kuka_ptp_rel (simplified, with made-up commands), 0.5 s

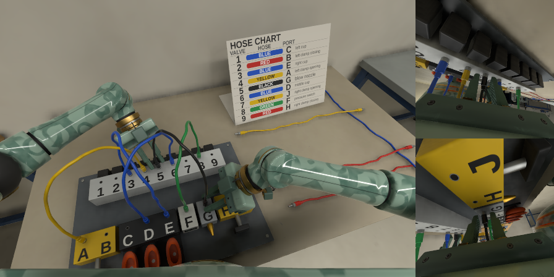R joints 45 39 -78 117 88 -57 -21, 289 -2 66, -13 70 -70, -98 -19 0, 25. L joints 54 33 -62 74 142 -119 -64, 405 155 79, -53 -47 -70, 66 -75 0, 25. Torso joints 413. Base. Head 0 53. Camera 116 0 582, 60 0 -80, 0 -100 0

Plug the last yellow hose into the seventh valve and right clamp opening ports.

R: PTP_REL {A1 2.66, A2 4.03, A3 0.99, A4 3.69, A5 4.09, A6 -1.78, A7 0.69}
L: PTP_REL {A1 3.76, A2 1.10, A3 -0.82, A4 -0.78, A5 3.43, A6 -2.83, A7 2.33}
